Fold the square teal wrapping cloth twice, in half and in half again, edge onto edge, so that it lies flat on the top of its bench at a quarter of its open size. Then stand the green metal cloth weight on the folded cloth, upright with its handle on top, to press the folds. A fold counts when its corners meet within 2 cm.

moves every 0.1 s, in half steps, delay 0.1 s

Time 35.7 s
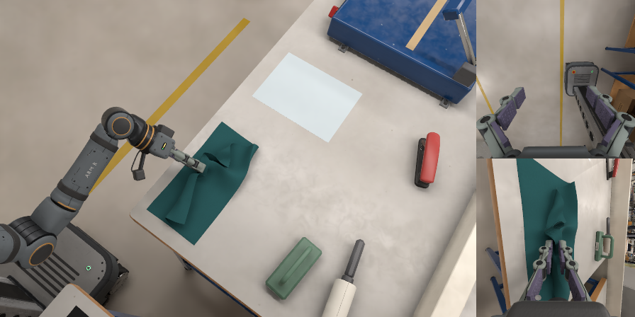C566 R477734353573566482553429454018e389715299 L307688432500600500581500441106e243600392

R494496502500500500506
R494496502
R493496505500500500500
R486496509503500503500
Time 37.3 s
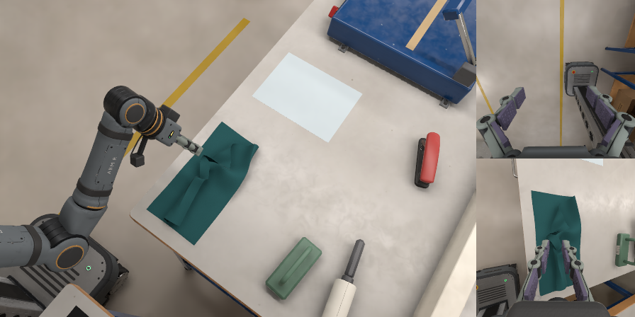C566 R476715357547588505571466438024e410706296 L307688432500600500581500441106e243600392

R499496498
hold
R501498497502502499500
R507500495505514502500
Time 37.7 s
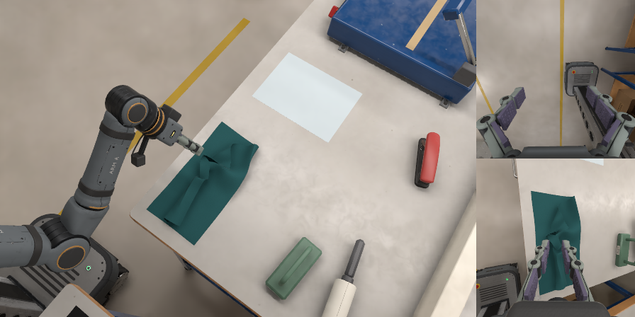C566 R476715357546589505571467438024e412705295 L307688432500600500581500441106e243600392

R513500495508528506503
R516500496509538507503
R516502496509540507500
R516502496509540507500
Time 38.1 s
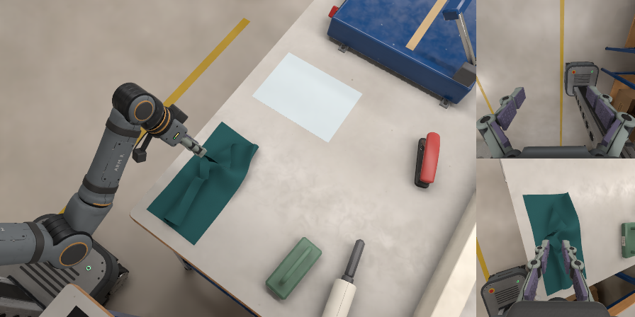C566 R478715356543590501560472425024e413704297 L307688432500600500581500441106e243600392

R517502494511540507500
R517500494511540507500
R517502494511540507505
R518500496511540507500
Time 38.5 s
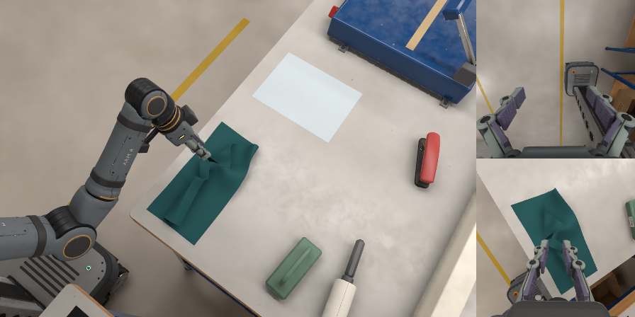C566 R482716356539592496539480410027e415701300 L307688432500600500581500441106e243600392

R518502496511540507500
R516500496511540507500
R516500496511540507500
R515500495511540507500
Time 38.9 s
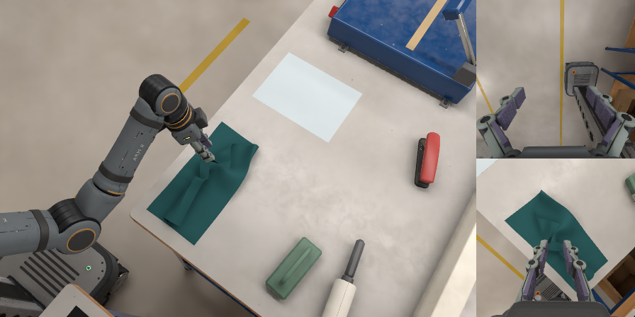C566 R485716355533594493515488402029e418698303 L307688432500600500581500441106e243600392

R517502494511540507500
R515502495509540507503
R516502496512540509500
R516504496512540509500
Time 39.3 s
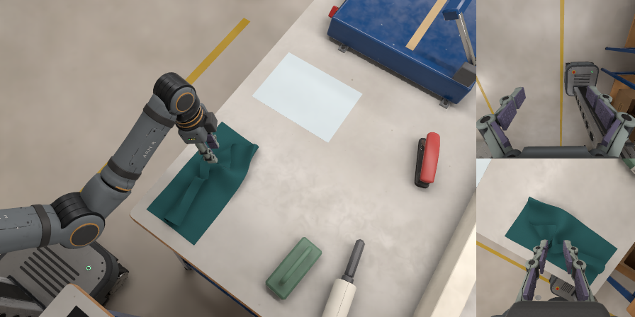C566 R488717355526596491489494401029e421694305 L307688432500600500581500441106e243600392

R516504496511540507503
R516504496511540507500
R514506497511540507500
R514506497511540507500
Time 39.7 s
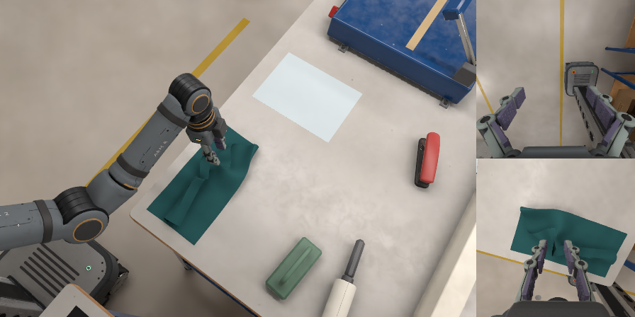C566 R492718355519598492464499407033e424690307 L307688432500600500581500441106e243600392

R513508495509540507500
R511510496509540507500
R509514497511540507503
R510520499510534505500
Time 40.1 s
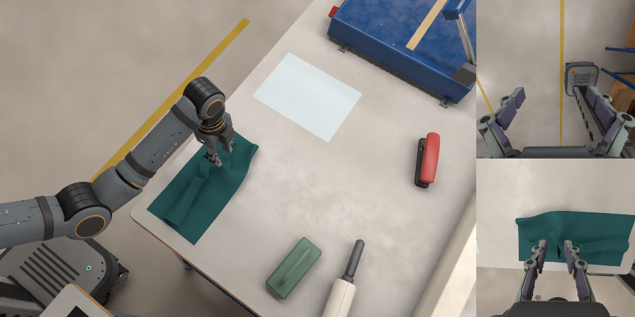C566 R494721354512599494440502420033e427686308 L307688432500600500581500441106e243600392

R508524497508526504500
R504518499505514502500
R501508497503506501500
R499500498
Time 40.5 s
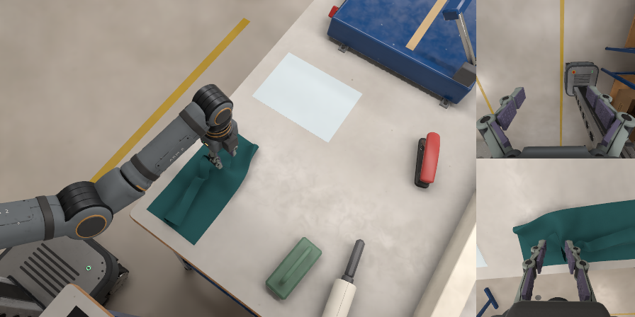C566 R496725354508600497429504430036e428685307 L307688432500600500581500441106e243600392

hold
hold
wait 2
R499500498500484500500
R501500497498470501500
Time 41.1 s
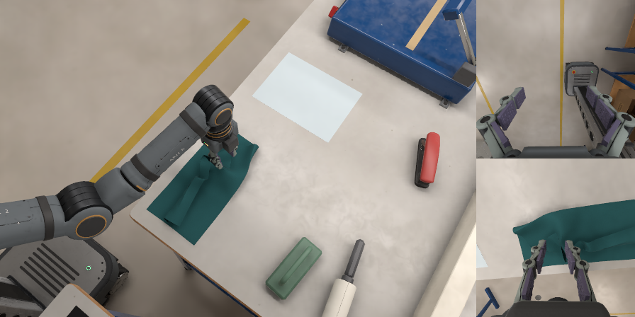C566 R496725354508600497429504430036e428685307 L307688432500600500581500441106e243600392

R501502497498460501500
R501502497498458501500
R501502497500456500500
R501502497500458500500
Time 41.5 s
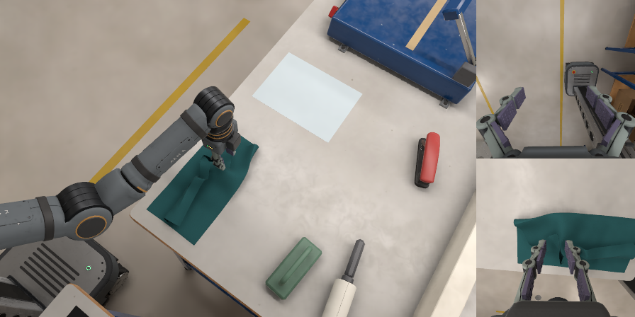C566 R496725354509600498449503414036e428685307 L307688432500600500581500441106e243600392

R502502499500458500500
R502502499498458501500
R502502499498458501500
R499502498498458501500
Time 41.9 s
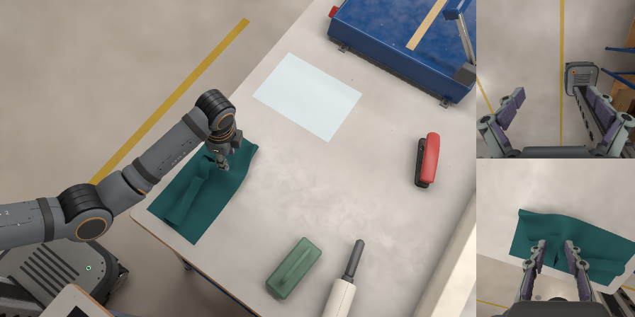C566 R497726354509600500475502403036e428685306 L307688432500600500581500441106e243600392

R499502498498458501500
R499502498498458501500
R501502497500458500500
R501502497500458500500
